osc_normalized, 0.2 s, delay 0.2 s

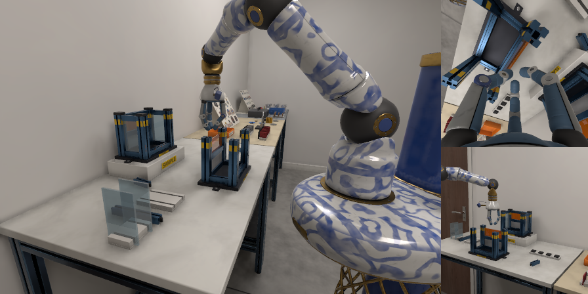R 355 -383 199, 1 1 -100, 89 -46 0, 15, tips 0 -11 147, 16 10 148, -14 9 148. Base. Camera 495 427 355, -20 -94 -28, -98 21 1

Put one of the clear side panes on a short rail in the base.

[0.178, 0.225, -0.017, -0.006, -0.002, 0.283, 0.42, 0.000, -0.023, 0.001, 0.007, 0.009, -0.001, -0.014, 0.006, -0.001, 0.000, 0.000, 0.000]
